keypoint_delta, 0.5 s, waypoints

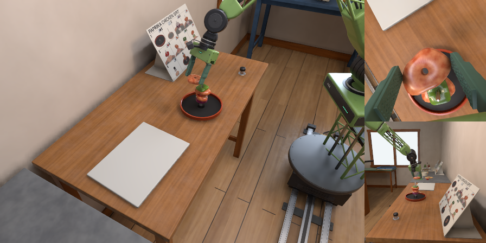R 47 620 913, -34 89 -31, -66 0 75, 72. Base. Camera 815, 0 69 72, 100 1 0

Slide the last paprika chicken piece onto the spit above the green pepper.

R534502541499499503505500497 B500500500
